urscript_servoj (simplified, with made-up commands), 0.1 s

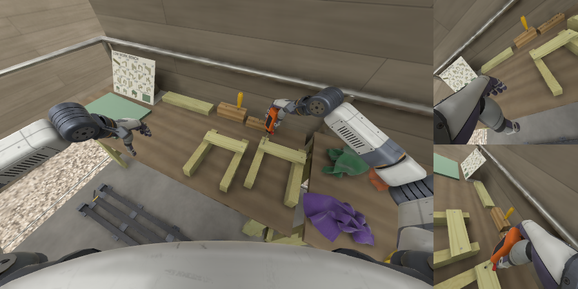R joints 45 54 -40 105 61 -61 21, 597 -238 249, 9 18 -98, 94 31 14, 39, tips 9 14 128, 20 69 129, 2 67 124, -10 42 58, -22 41 53. L joints 37 74 -37 128 60 -67 35, 469 289 254, 0 0 -100, -97 26 0, 81, tips 15 1 124, 21 -95 125, 4 -95 126, -12 -96 122, -28 -97 106. Torso joints 740. Base. Head 0 52. Camera 122 1 685, 62 0 -79, 0 -100 0
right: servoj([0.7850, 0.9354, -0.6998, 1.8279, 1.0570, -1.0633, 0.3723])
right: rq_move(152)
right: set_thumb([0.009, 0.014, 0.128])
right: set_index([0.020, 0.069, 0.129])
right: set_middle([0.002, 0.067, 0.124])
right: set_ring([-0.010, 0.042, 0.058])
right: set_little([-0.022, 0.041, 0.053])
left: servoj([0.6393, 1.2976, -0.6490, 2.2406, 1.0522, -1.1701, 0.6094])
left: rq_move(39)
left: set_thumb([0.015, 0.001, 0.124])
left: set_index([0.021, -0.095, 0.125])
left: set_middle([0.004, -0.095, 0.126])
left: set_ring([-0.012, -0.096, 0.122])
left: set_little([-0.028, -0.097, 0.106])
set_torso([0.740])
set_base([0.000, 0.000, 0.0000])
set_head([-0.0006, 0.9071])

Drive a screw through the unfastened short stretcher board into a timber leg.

right: servoj([0.7647, 0.9282, -0.7083, 1.8101, 1.0442, -1.0435, 0.3733])
right: rq_move(192)
right: set_thumb([0.012, 0.036, 0.127])
right: set_index([0.020, 0.062, 0.128])
right: set_middle([0.004, 0.053, 0.118])
left: servoj([0.6469, 1.2846, -0.6515, 2.2322, 1.0511, -1.1812, 0.6046])
left: set_index([0.021, -0.095, 0.126])
left: set_middle([0.004, -0.096, 0.126])
left: set_ring([-0.012, -0.095, 0.122])
left: set_little([-0.028, -0.096, 0.106])
set_base([0.000, 0.000, -0.0002])
set_head([-0.0029, 0.9071])
